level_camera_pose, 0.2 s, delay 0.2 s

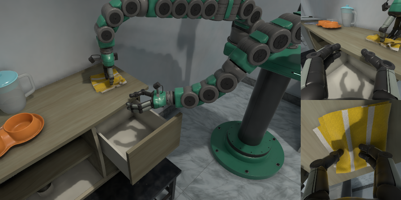R -206 588 878, -3 100 0, -33 -1 94, 36, tips 0 -26 145, 12 26 146, -12 27 146. L -90 580 701, -99 12 7, 7 1 100, 50, tips 0 34 145, 12 -33 146, -12 -33 147. Camera 1407, -1 64 77, 100 2 0
R448647470497600500467499594036t500500500i500500500m500500500 L478645425401512507507501600050t500500500i500500500m500500500

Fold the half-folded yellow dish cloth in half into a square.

R449648468497600500467499594057t500488501i500510500m500509501 Lt500500499i500499500
